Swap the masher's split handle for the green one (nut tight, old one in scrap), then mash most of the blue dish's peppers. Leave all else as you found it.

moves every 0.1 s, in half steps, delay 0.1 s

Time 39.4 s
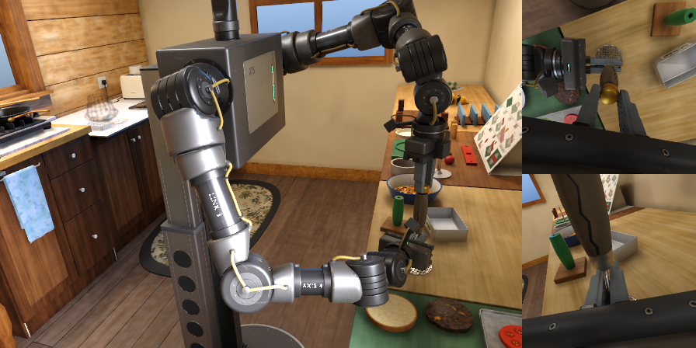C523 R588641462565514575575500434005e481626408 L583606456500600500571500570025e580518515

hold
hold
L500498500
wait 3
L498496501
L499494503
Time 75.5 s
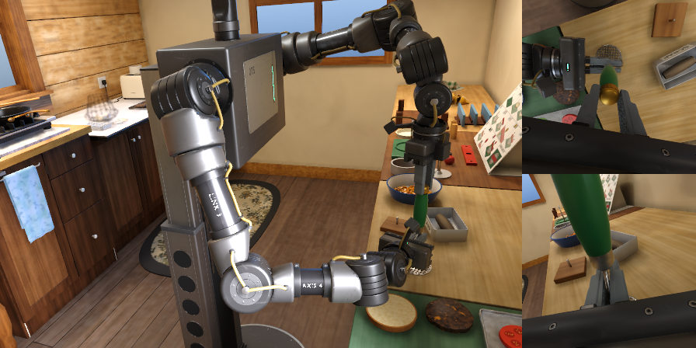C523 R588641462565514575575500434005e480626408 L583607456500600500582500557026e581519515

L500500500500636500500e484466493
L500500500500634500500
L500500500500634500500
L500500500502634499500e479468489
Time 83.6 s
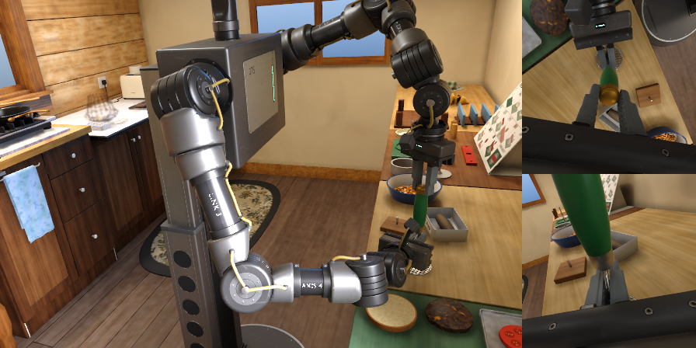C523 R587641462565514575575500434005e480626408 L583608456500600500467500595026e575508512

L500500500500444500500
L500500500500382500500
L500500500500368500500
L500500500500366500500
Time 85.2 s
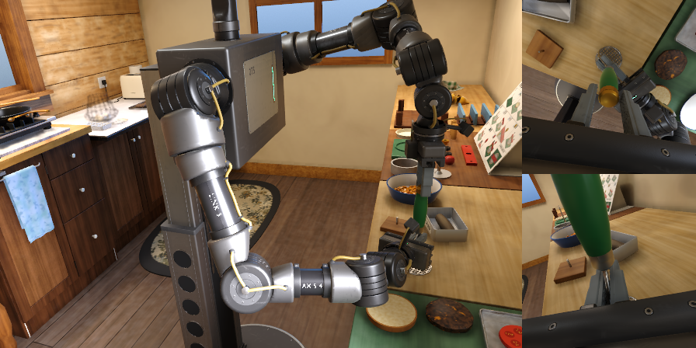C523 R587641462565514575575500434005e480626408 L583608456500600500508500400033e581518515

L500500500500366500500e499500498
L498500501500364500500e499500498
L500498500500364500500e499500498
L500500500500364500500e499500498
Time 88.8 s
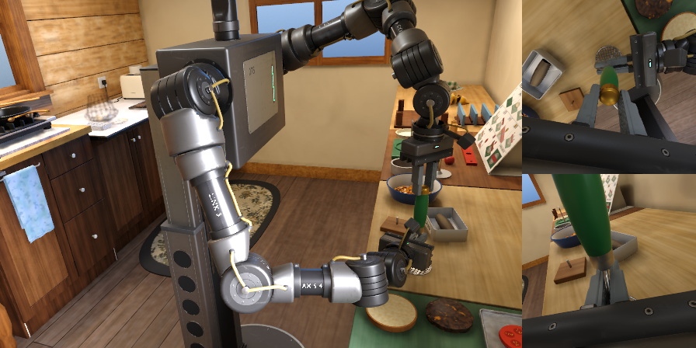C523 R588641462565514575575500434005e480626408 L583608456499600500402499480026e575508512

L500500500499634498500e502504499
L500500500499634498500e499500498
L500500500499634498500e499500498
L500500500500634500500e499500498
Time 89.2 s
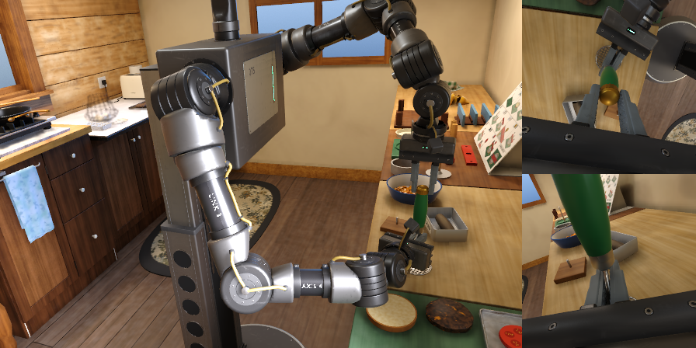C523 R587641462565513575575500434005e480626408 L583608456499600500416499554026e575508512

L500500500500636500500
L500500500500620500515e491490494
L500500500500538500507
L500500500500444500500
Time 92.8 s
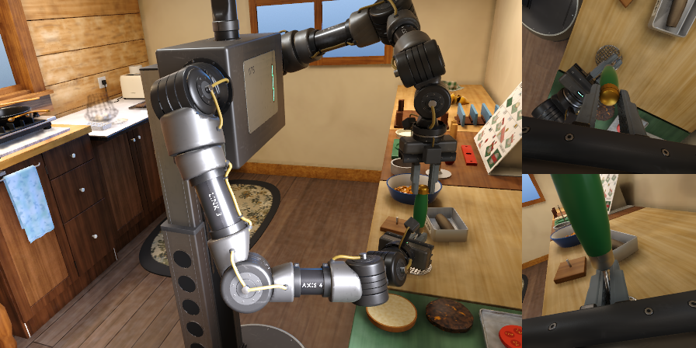C523 R588641462565514575575500434005e481626408 L583608456500600500596500471025e578512513

L501500502499638498500
L503500501500636500500
L503500501500636500500e493490497
L502500499500634500500e503504501
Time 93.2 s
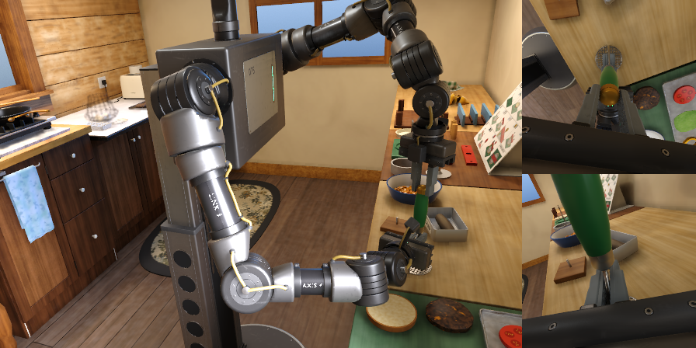C523 R588641462565514575575500434005e481626408 L583608456500600500547500412025e575508512

L500500500499620498500
L503500501499608498500e503504501
L501500502499598498500
L502500499500596500500e503506501
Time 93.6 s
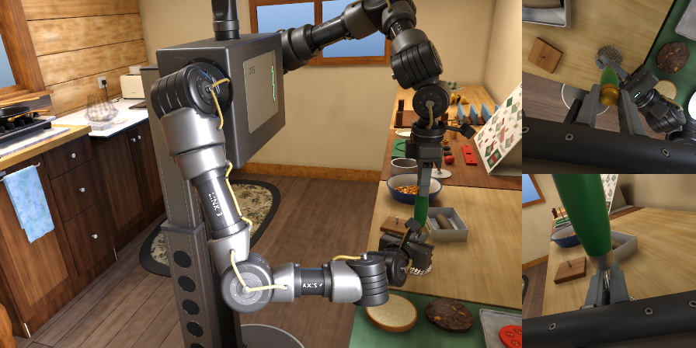C523 R588641462565514575575500434005e481626408 L583608456500600500468500405025e575508512

L502500499500596500500
L502500499500594500500e502504499
L500500500500594500500
L500500500500594500500e503506501
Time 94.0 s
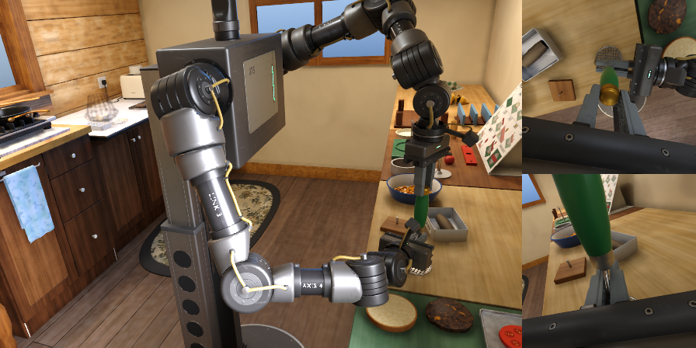C523 R588641462565514575575500434005e481626408 L583608456500600500414500449025e575508512

L500500500499596498500
L500500500499592498500e503504501
L500500500500574500500
R500500500500500500500 L500500500500486500500e500500500
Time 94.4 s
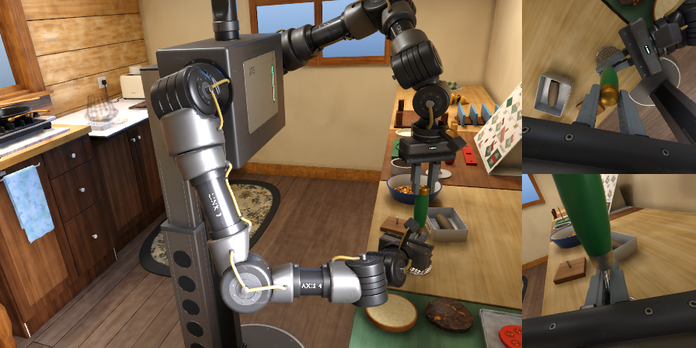C523 R588641462566514574575500434005e480626408 L583608456500600500400500500025e575508512

L500500500500462500500
hold
hold
hold
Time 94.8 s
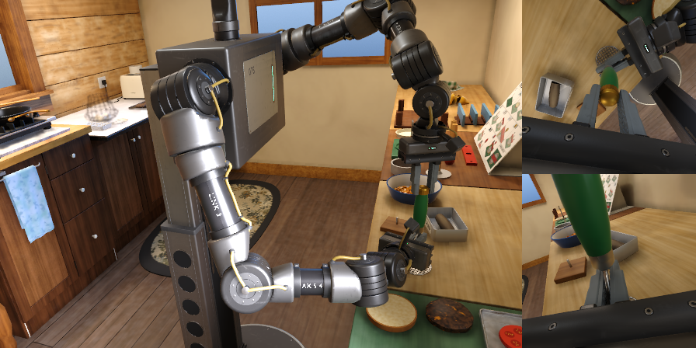C523 R587641462565514575575500434005e481626408 L583608456500600500400500495025e575508512

L500500500500514500500
L500500500500530500500e500500500
L498500501500542500500e503504501
L500500500500544500500
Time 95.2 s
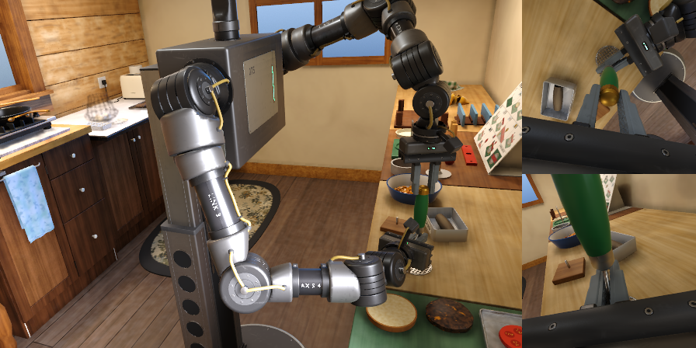C523 R588641462566514573574500433005e480627409 L583608456500600500400500506025e575508512

L500500500500544500500
L500498500500544500500e500500500
L500500500500546500500
L500500500500544500500e503506501
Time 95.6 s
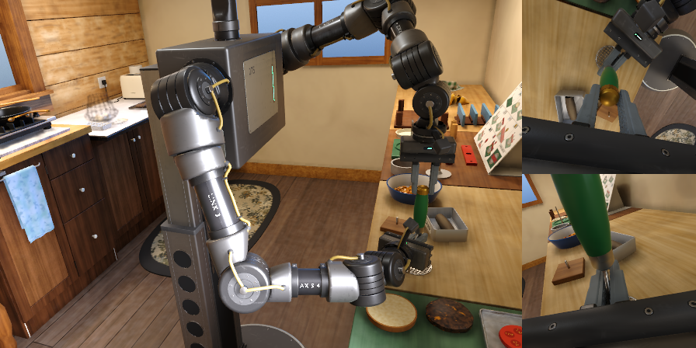C523 R588641462567514573574500433005e479627409 L583608456500600500405500532026e575508512

L501500502500530500500
hold
hold
hold
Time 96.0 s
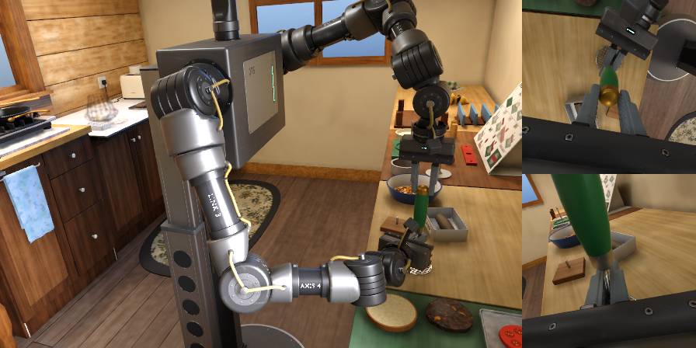C523 R588641462566514574574500433005e480627409 L583608456500600500412500547026e576509512

R498500501500498500540 L500500500500502500524
R498500501500498500540
R498500501500498500540
R500498500500498500535
hold
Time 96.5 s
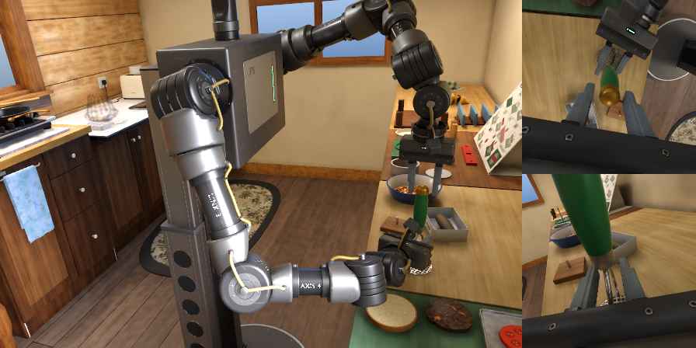C523 R588641462566514574575500433036e480627409 L583609456500600500412500548047e576509512

hold
hold
hold
R498500497 L498500501500494500500
R492498491 L500500500500482500500
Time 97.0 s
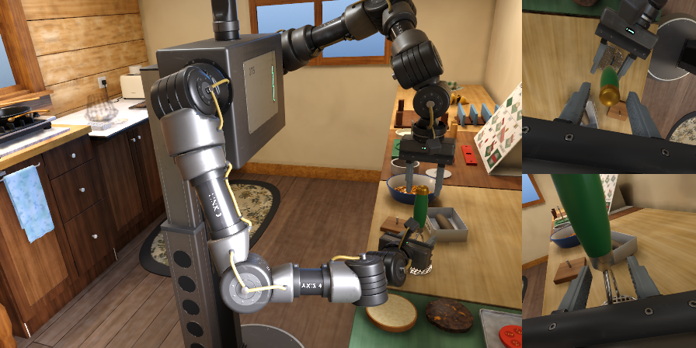C523 R588641462565514574575500434049e480626408 L583609456500600500412500548050e576509512

R483496480 L500504500497464499500
R471494469 L500510500493444500500
R461492456 L498520501487426501500
R453490447 L500530500482416502500
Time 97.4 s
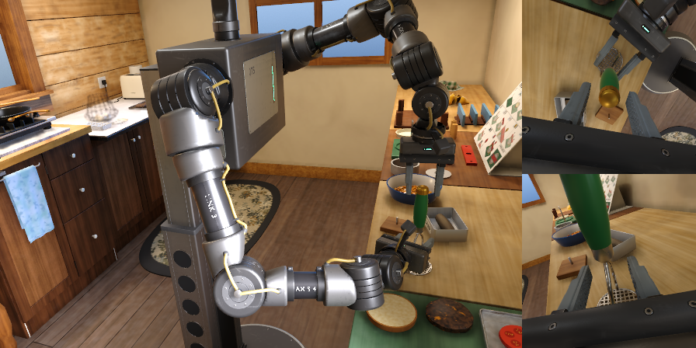C523 R584640458566514574575500434049e477626406 L583610456500600497403501523050e577511514

R451488441 L501536497477416500500
R453484435499504503500 L502540496473418495500
R461478430497510507500e447490467 L504540495474428493500e525542529
R473468423492520514500e449488471 L504542495475436490500e518540517
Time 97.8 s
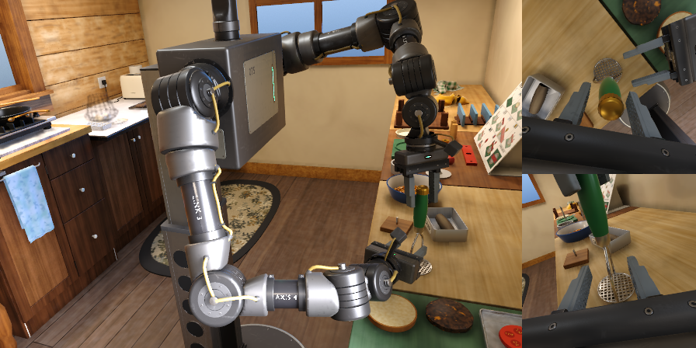C523 R574637444567516572573501432049e465624397 L583618456508598482407501463050e586522523

R488458413488530522500 L502538496476450489500
R502446405485542528500 L502532496480466491500
R511438397482550532500 L503522498486480492460
R514434394481556533500 L502514499492490495460
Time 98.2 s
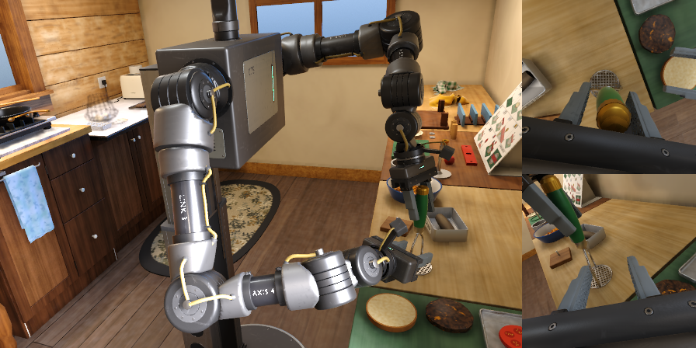C523 R573628427578534552554505416049e459620389 L584624455520594473420500441050e588528524

R516434398480554532500 L502506499496496498460
R513442407482550528500 L500502500499500498460
R509452424488542522500
R507466446491530515500
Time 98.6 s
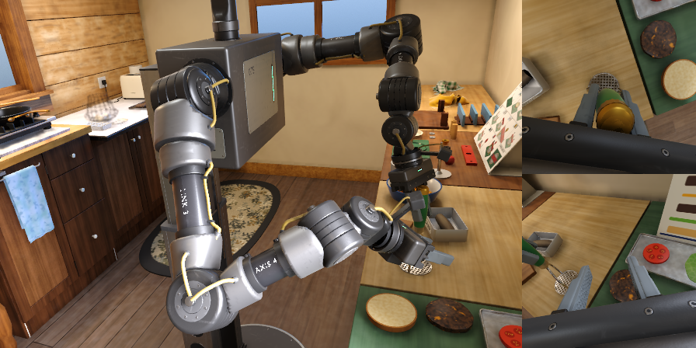C523 R576617409582553520522501403049e467610378 L584625455522593471421500439029e588529524

R504480469494518509500
R501492487
hold
hold
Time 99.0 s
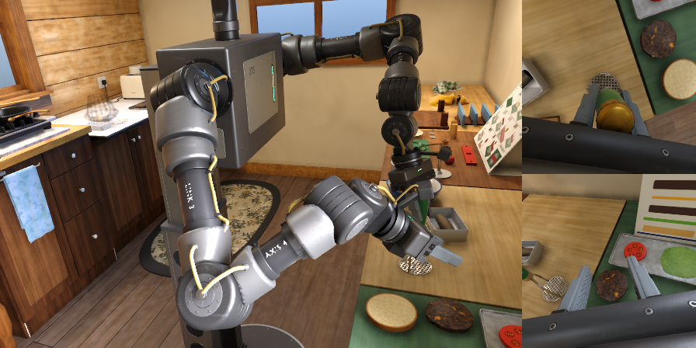C523 R576614405581557512515499401049e471606375 L584625455522593471420500439029e588529524

hold
L500492500
L500484500
L500466500
L500452504
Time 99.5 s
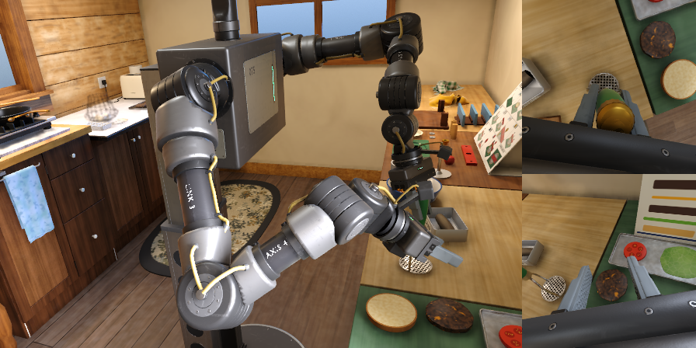C523 R576614405581557512515499401049e471606375 L584622455522593471420500439029e588527525

L505440516500496500500
L511440533501492502500
L522448562501484502500
L530458585501478502500e516462570
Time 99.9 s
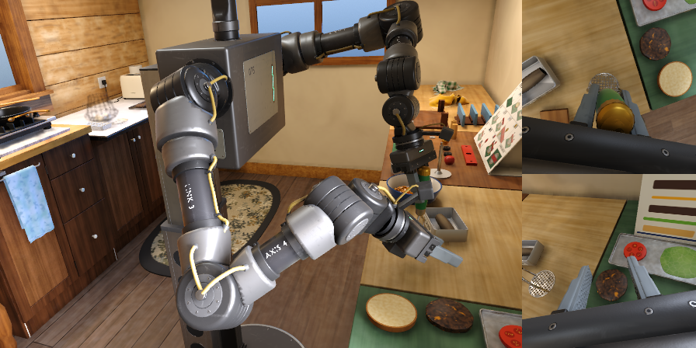C523 R576614405581557512515499401049e471606375 L586611461523594473424500435029e589519531

L536470607501474502500e517466584
L541474618501472502500e515468596
L542478624501470502500e514474605
L542478627503470501500e510480607
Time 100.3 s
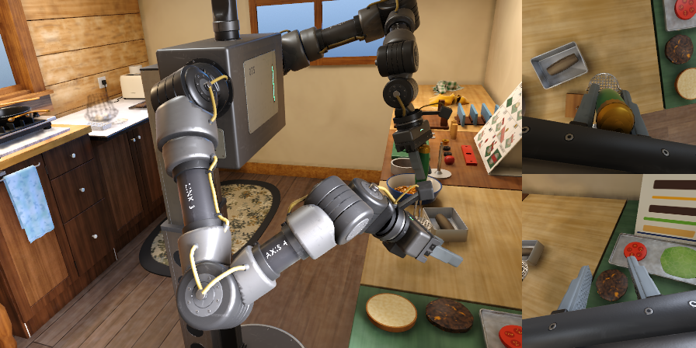C523 R576614405581557512515499401049e471606375 L593606482526594478436499423029e592513549

L542480624503470501500e506484607
L543486626503468501500e501490608
L542496624501468502500e496496606
L543504626500468500500e492504609
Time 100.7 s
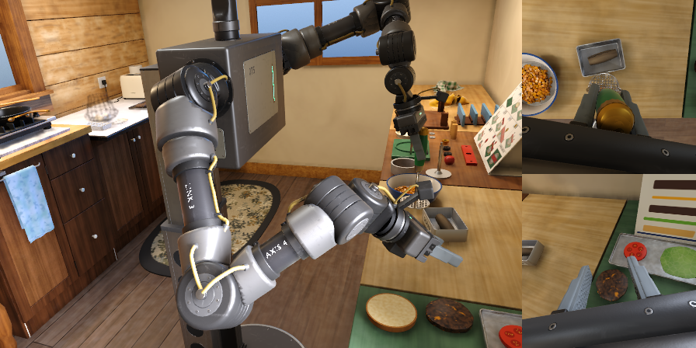C523 R576614405581557512515499401049e471606375 L602604506530594484453500411029e592511570

L541510626500470500500e488512609
L542512624501470497500e484518607
L542514624501470497500e480524607
L541514623501470497500e475522603
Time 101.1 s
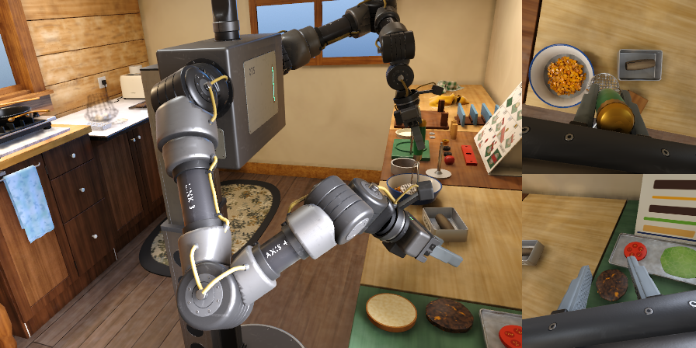C523 R576614405581557512515499401049e471606375 L609606527533594489470500405029e590513586

L539514615501472497500e471520593
L533512598501476497500e472518576
L524508572499482498500e477516557
L515504547499488498500
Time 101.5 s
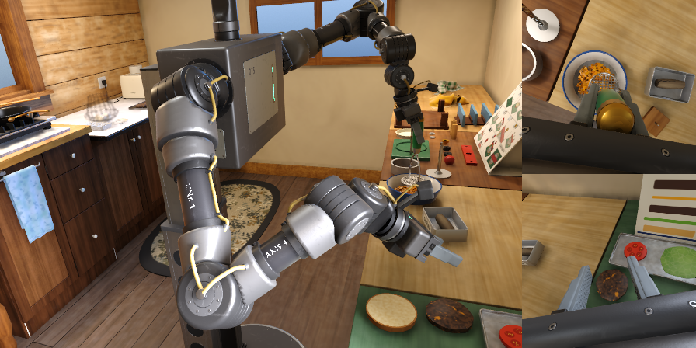C523 R576614405581557512515499401049e471606375 L616609549535593495488500401029e584518606

L507500522
hold
L500498500
hold
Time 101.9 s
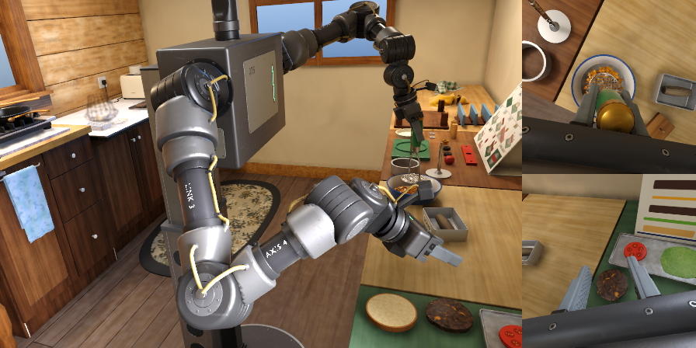C523 R576614405581557512515499401049e471606375 L617609552536593496490499400029e583519609

hold
hold
L493502500
L488508500
L479518501
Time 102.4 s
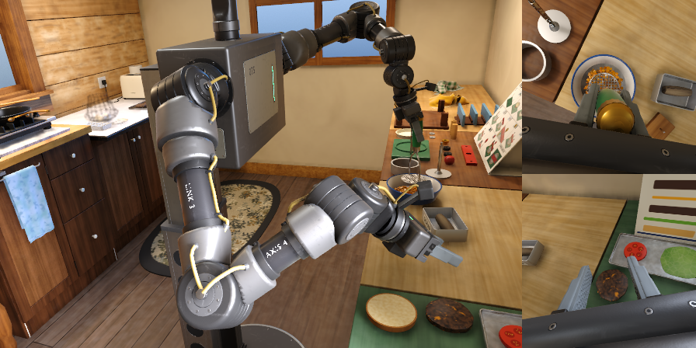C523 R576614405581557512515499401049e471606375 L617610552536593496490499400029e583519609

L475526501
L472536501
L475542501
L482546502e510544496
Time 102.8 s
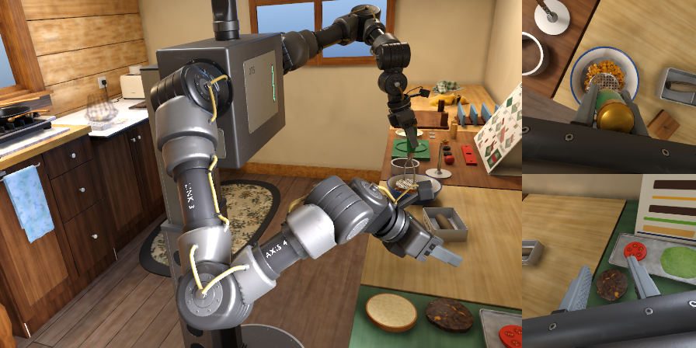C523 R576614405581557512515499401049e471606375 L612616552536593496490500400029e584523608

L491544501e507544500
L497538499e506538499
L498534501500500500500e505526497
L497532502
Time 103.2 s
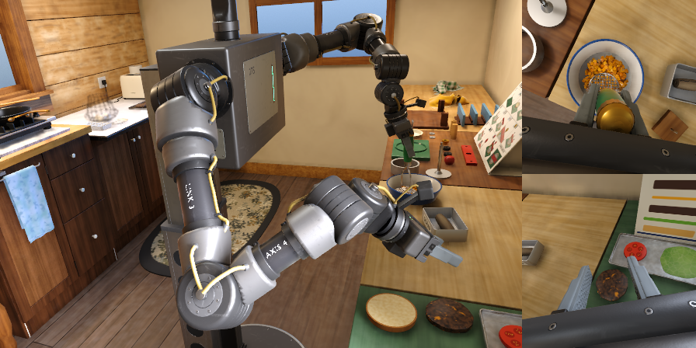C523 R576614405581557512515499401049e471606375 L610622552537593496490500400029e585529608

L499534503
hold
hold
hold
